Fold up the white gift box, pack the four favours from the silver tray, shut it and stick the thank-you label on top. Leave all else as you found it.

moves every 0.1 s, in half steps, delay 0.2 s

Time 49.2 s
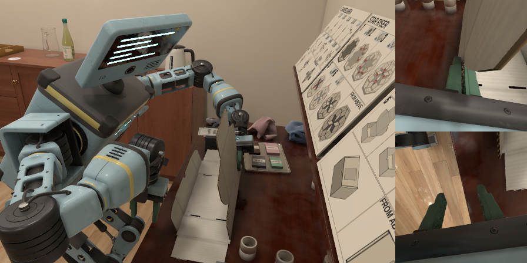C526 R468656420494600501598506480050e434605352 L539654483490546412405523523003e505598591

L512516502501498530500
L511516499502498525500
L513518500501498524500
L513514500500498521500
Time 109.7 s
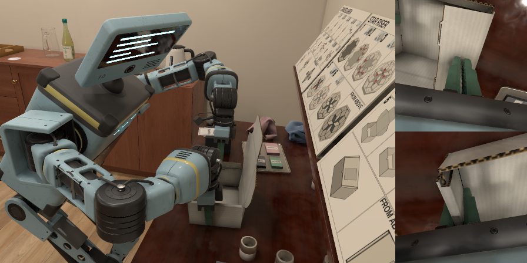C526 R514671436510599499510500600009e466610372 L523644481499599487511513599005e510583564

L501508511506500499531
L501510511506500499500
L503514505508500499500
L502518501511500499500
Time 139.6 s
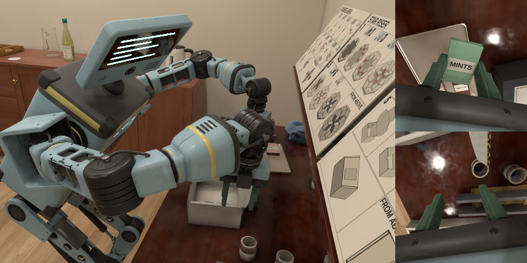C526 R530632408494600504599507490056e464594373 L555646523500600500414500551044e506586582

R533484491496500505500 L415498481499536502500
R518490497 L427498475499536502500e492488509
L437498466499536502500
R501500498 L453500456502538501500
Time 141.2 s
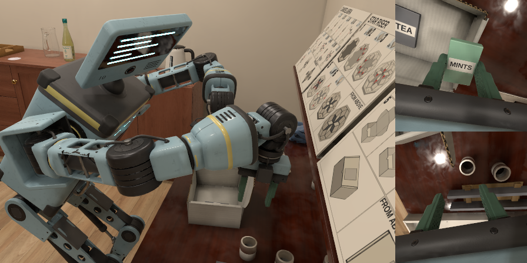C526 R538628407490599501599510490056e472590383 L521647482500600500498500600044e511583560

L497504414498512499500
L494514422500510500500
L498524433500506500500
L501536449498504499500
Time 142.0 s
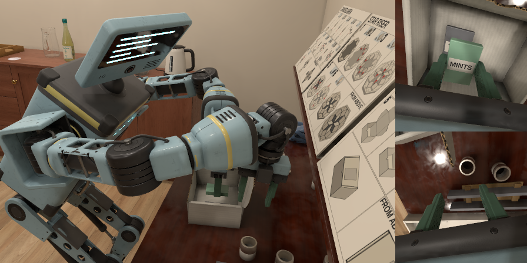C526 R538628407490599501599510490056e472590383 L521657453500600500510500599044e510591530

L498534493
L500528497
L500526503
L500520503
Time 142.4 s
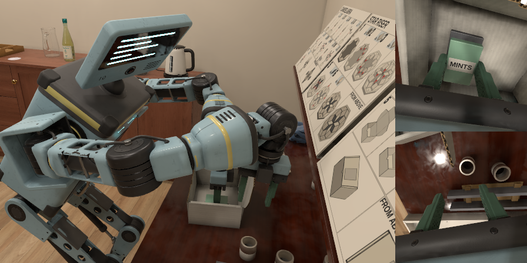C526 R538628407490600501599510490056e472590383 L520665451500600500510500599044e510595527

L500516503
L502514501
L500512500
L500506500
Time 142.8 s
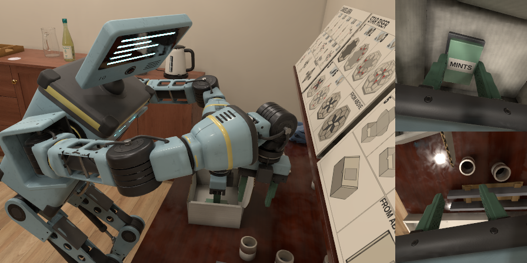C526 R538628407490600501599510490056e472590383 L521669452500600500510500599044e511598527

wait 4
R503500500
hold
hold
hold
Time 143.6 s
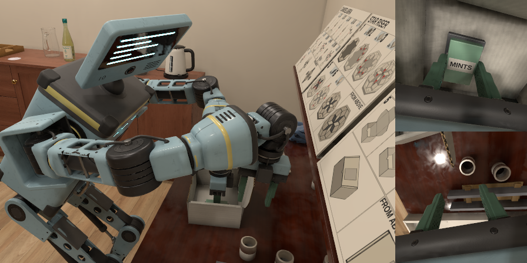C526 R538628407490600501599510490056e472590384 L521670452500600500510500599044e511598527

L500506500502502501522
hold
L500504500500500500500
hold
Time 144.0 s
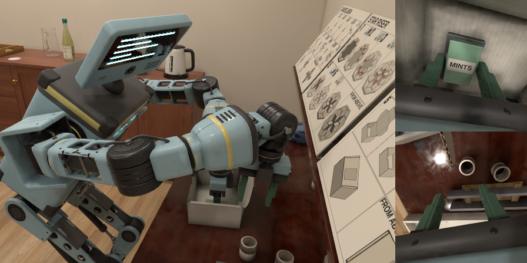C526 R538628407490600501599510490056e472590384 L521670452500600500511500599053e511599527

L500492500
L497482500
L497474500
L497470500
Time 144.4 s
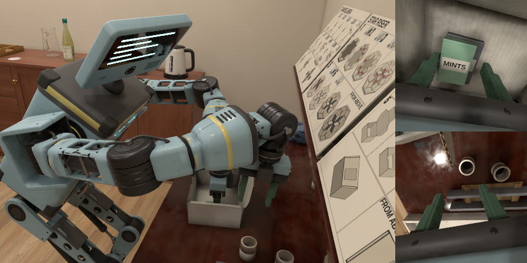C526 R538628407490599501599510490056e472590384 L521670452500600500511500599066e511599527

L500466503
L502462507
L501458511
L500452516
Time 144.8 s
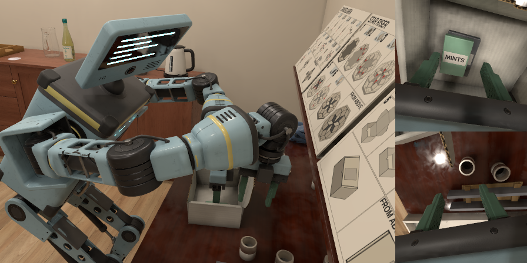C526 R538628407490600501599510490056e472590384 L520664452500600500511500599066e510595528

L500450521
L501454530500498500500e500468531
L501462540500496500500
L503474549500494500500
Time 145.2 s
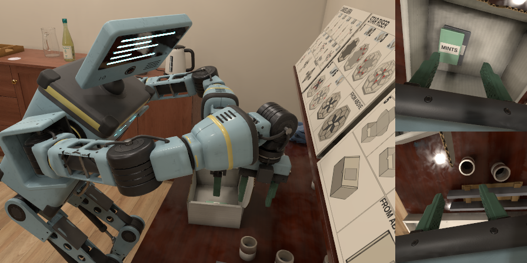C526 R538628407490599501599510490056e472590384 L520653456500600500510500599066e510590532

L503486562500492500500
L502492572500490500500
L500496578502488501500e501486577
L500498581502488501500
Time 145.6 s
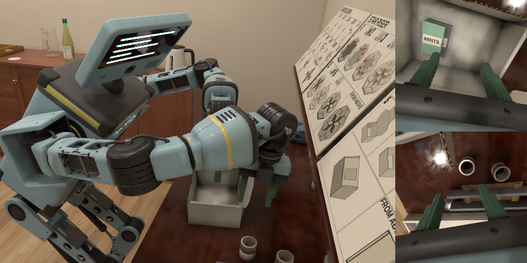C526 R538628407490599501599510490056e472590384 L521648466500600500506500600066e511585543

L502496582502488501500
L503498581500484500500
L505496575500480500500
L509496567502474501500e486494561
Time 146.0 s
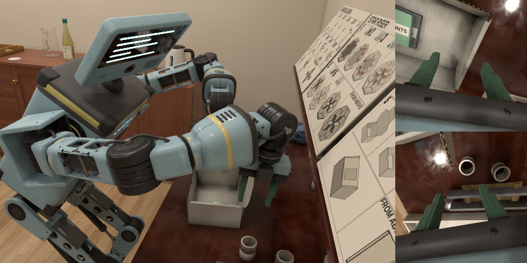C526 R538628407490599501599510490056e472590384 L521647486500600500496500600066e511583560

L514494561502468501500
L521492556500464500500
L523494556500464500500
L525496555500462500500
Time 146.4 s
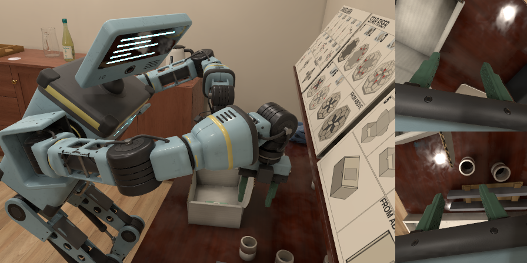C526 R538628407490599501599510490056e472590384 L523646498500600500478500598066e508582574

L522496555502462501500e482496540
L520494554502464501500
L525496555500464500500
L536500556500464500500
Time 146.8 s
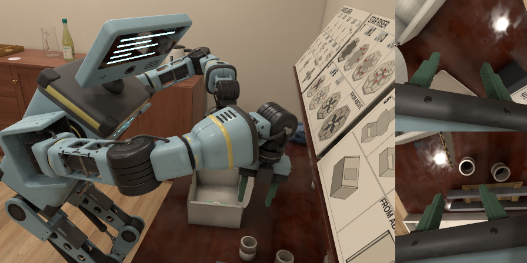C526 R538628407490599501599510490056e472590384 L528645512500600500449500586066e505583584

L550504555500464500500
L561508551500466500500e493506518
L570508548501468498500
L574504546501468498500
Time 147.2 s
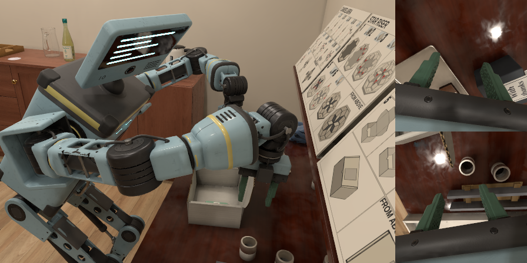C526 R538628407490600501599510490056e472590384 L535645522500600499430500572066e502584591

L571506543500468500500
L569508542500470500500
L566510542501472498500
L562510541501472498500
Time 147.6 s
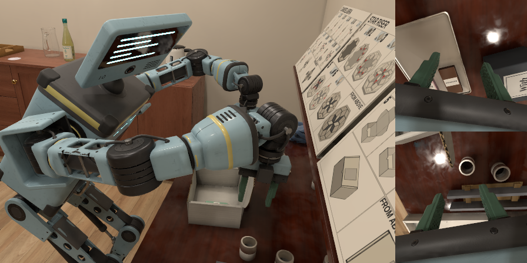C526 R538628407490600501599510490056e472590384 L551646532500600500415500553066e502586592

L559512539500474500500
L556512536500476500500
L551514535501478498500
L546518533501482498500
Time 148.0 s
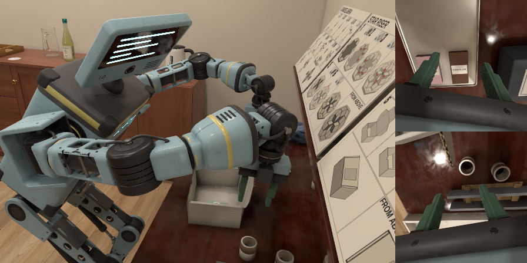C526 R538628407490600501599510489056e472590384 L566649542499600500405499532066e504589589

L542522530501486498500
L542526530501486498500
L541528526498488499500
L539528525498488499500
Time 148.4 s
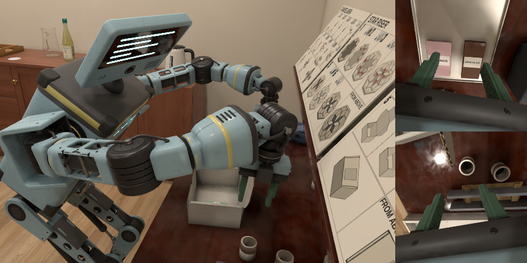C526 R538628407490600501599510490056e472590384 L575653549500600500402500519066e507593586

L538528524501490498500
L538528524501490498500
L529522519500492500500
L512510510
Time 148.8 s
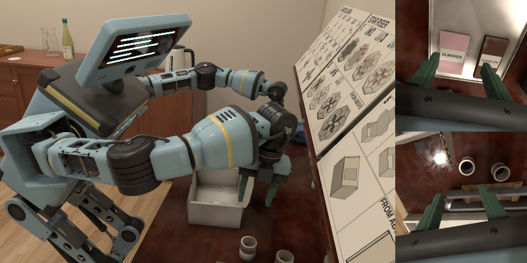C526 R538628407490600501599510490056e472590384 L584659555500600500401500511066e510598580

L503502503
hold
hold
L500508500
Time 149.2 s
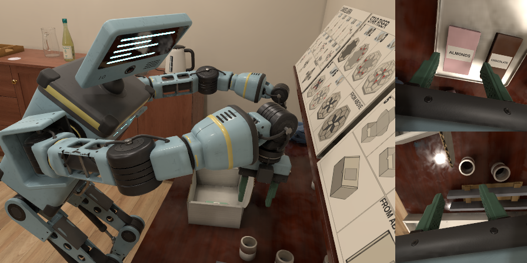C526 R538628407490600501599510490056e472590384 L586661557500600500400500508066e512601576

L499518502500498500500
L500526500
L501528498500498500500
L500528500
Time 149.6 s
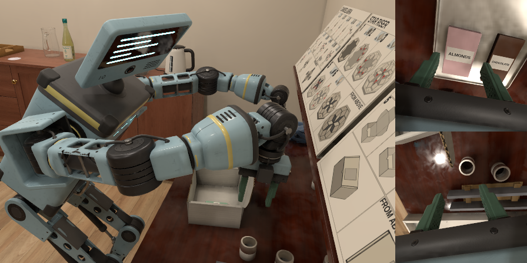C526 R538628407490600501599510490056e472590384 L586663557500600500400500508066e512602576

L499526502
L502522501
L501520498e499502494
L500516497
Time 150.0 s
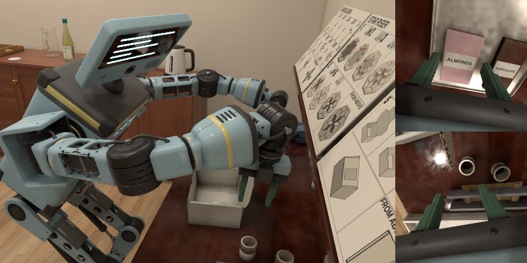C526 R538628407490600501599510490056e472590384 L586669557500600500400500507066e512605576

L498512499
hold
hold
L500500500
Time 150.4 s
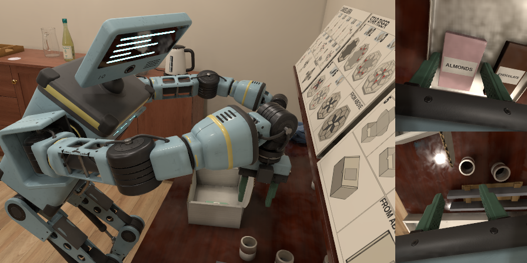C526 R538628407490599501599510490056e472590384 L586672556500600500400500507066e513606575

hold
hold
hold
L499500502
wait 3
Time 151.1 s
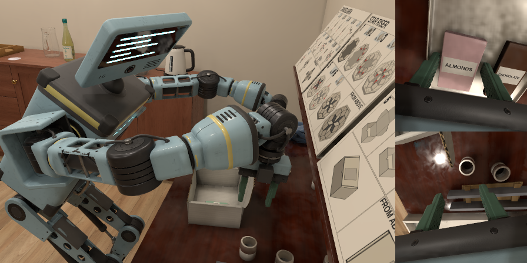C526 R538628407490599501599510490056e472590384 L586673557500600500400500507066e513606576

L500500500500500500496
hold
L500500500500500500496
hold
L498500499500500500496
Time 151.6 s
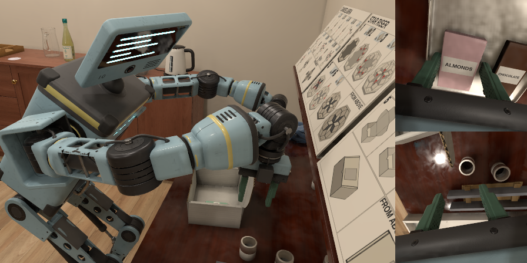C526 R538628407490600501599510490056e472590384 L586673557500600500400500507062e512606576

hold
L500500500500500500496
hold
hold
L500500500500500500506
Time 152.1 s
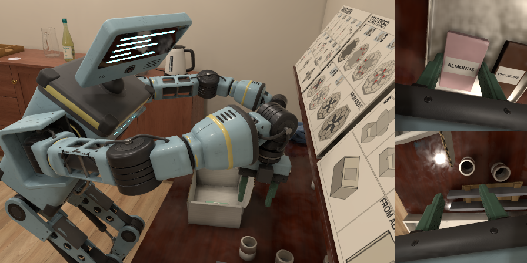C526 R538628407490599501599510490056e472590384 L586673557500600500400500507054e512606576

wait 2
L501490498
L501480498
L503472500
L500472500
L497472500
L494472498500502500500
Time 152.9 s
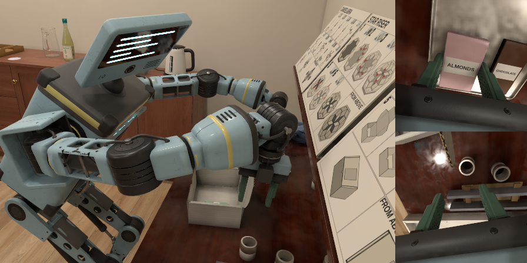C526 R538628407490599501599510490056e472590384 L586670556500600500400500507054e512604576

L486468491500506500500
L480464486500510500500
L474458484500514500500
L469456482500516500500
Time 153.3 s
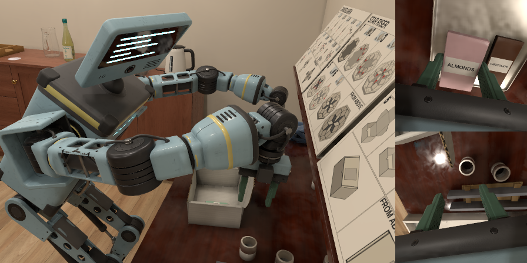C526 R538628407490599501599510490056e472590384 L585664556500600500400500508054e511600578

L462454476500518500500
L456456471499518502500
L453462466499520502500
L450470463500522500500
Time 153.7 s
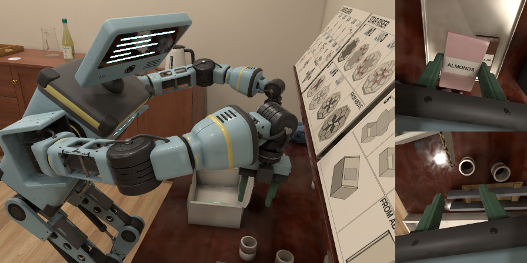C526 R538628407490599501599510490056e472590384 L580655552501600500402501519054e508594584

L446482462502524501500
L440490460500526503500e485482518
L433490455499528502500
L429490454500528500500
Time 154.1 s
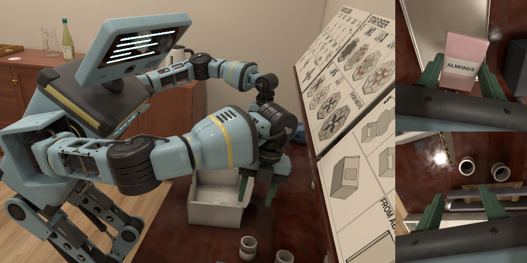C526 R538628407490599501599510490056e472590384 L568647544500600500407500536054e505589589

L426492451500530500500
L424494447499530502500
L423494446499530502500e495486496
L420496443499530502500
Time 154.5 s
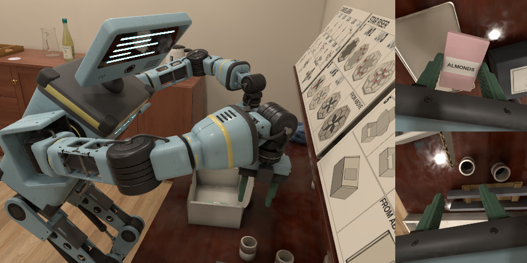C526 R538628407490599501599510490056e472590384 L552646534501600500417500555054e502586592

L426498446502532501500
R500498500 L433500446500534500500
L448504446499536502500
L464504446499536502500e515492466
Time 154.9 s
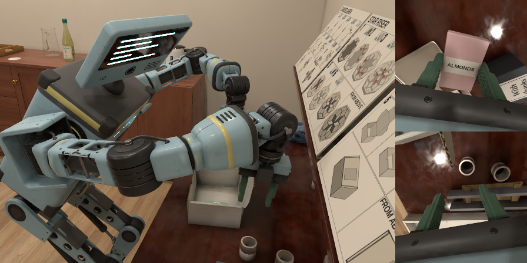C526 R538628407490599501599510490056e472590384 L538645523500600500429500571054e502584591

L472502446499536502500
L478500445500538500500
L481504448500538500500
L484504447500538500500
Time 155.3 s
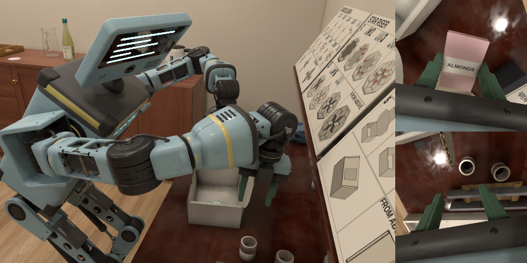C526 R538628407490600501599510490056e472590384 L527645510500600500453500589054e505582584

L484502447500536500500
L485502443500534500500e511496449
L490506437500530500500
L497510432500528500500
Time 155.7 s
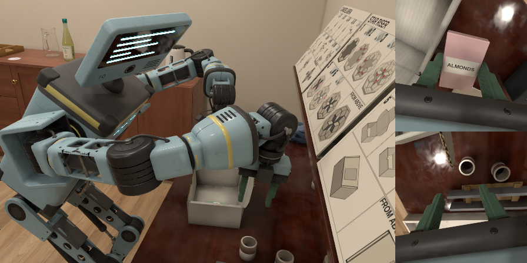C526 R538628407490599501599510490056e472590384 L524646500500600500477500597054e508583574

L499512429498524499500
L501516428498520499500
L500524438498516499500
L503534450500512500500e507518448
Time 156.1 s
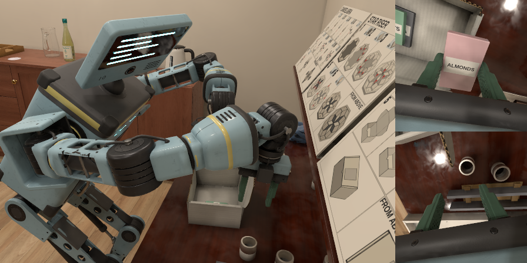C526 R538628407490600501599510490056e472590384 L522648485500600500501500600054e511584560

L503546466500506500500
L502554478
L500558487
L501550493
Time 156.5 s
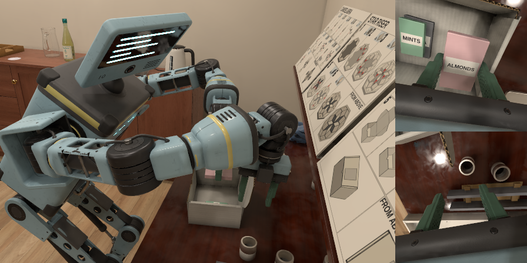C526 R538628407490600501599510490056e472590384 L522655473500600500510500600054e513588549

L498540496498502499500
L498534499e502512494
L500526497
L500522497
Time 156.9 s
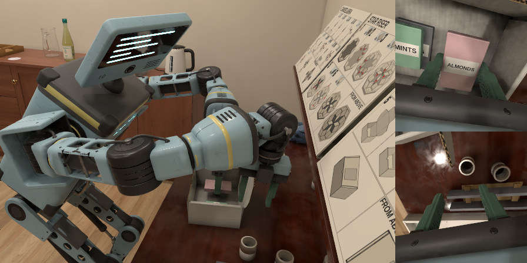C526 R538628407490599501599510490056e472590384 L522666471500600500510500599054e514594546

L498518499
L500514500
L500512500
L500512500
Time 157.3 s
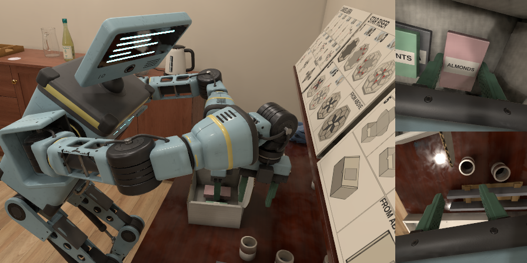C526 R538628407490599501599510490056e472590384 L522671471500600500511500599054e514596545

hold
L500502500
hold
hold
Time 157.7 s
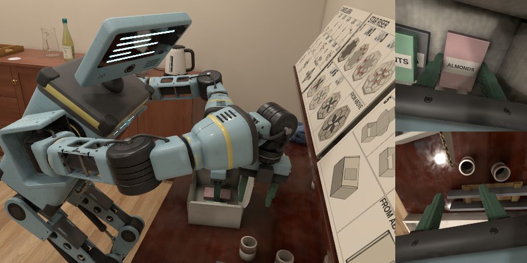C526 R538628407490599501599510490056e472590384 L522673471500600500511500599054e514597545

L500502500500500500514
L500502500500500500507
hold
hold
L500494500
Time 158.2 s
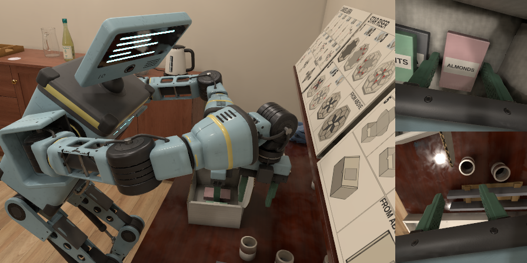C526 R538628407490599501599510490056e472590384 L522673471500600500511500599068e514598545

L500484500
L502476501
L502474501
L500468500
